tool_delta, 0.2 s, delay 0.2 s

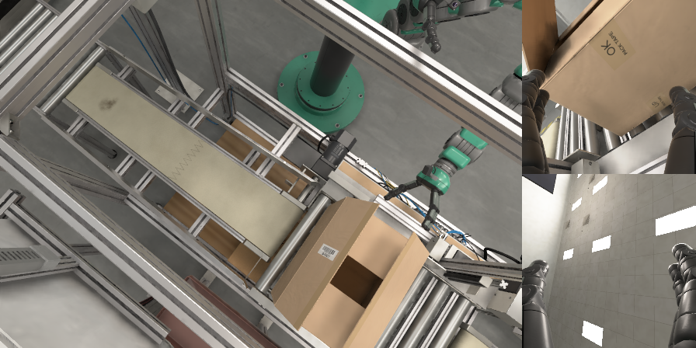R 378 532 405, 19 -51 -84, 54 -66 52, 126, tips 0 -75 146, 12 74 147, -12 74 147. L 444 999 93, -63 26 -73, -44 65 62, 126, tips 0 75 145, 12 -74 147, -12 -74 147. Camera 1208, 1 98 20, 100 -1 0

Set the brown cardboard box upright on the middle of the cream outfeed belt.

R622517486469499534500t500500500i500500500m500500500 L428467504505511529500t500500500i500500500m500500500
